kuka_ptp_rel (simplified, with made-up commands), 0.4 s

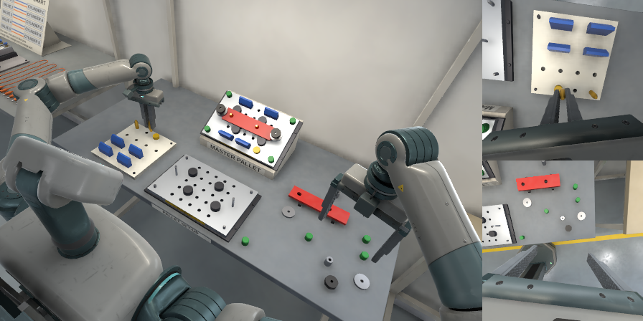R joints 149 69 -111 114 -57 113 -118, 402 -420 313, 0 -1 -100, -25 -97 0, 128. L joints 92 58 -81 96 92 -100 -126, 607 407 89, 0 0 -100, -26 97 0, 15. Torso joints 621. Base. Camera -45 -347 867, 64 31 -71, 52 -85 9

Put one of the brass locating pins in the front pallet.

R: PTP_REL {A1 0.20, A2 -0.24, A3 0.11, A4 -0.39, A5 0.24, A6 0.28, A7 -0.05}
L: PTP_REL {A1 1.20, A2 -5.96, A3 -0.44, A4 8.27, A5 2.45, A6 0.36, A7 14.51}
L: GRIP(0.0)
SET_torso({t1 -3.4})
